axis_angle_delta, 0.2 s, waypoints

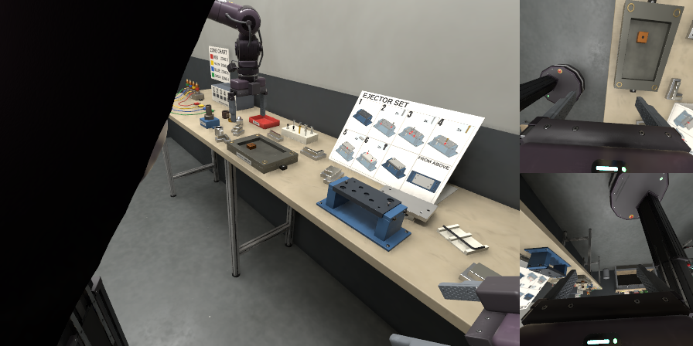R 452 -182 192, -33 63 -70, -89 -47 -1, 110. L 308 548 225, 0 0 -100, 88 47 0, 110. Base. Camera 213 -353 510, 13 86 -49, 99 -15 1

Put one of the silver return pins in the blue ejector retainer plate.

right position: 0.2 0.4 -0.1; rotation: -0.93 0.32 0.19 0.3
left position: 0.2 0.4 -0.3; rotation: -0.89 0.44 0.08 0.3
base: 2.9 3.2 0.1
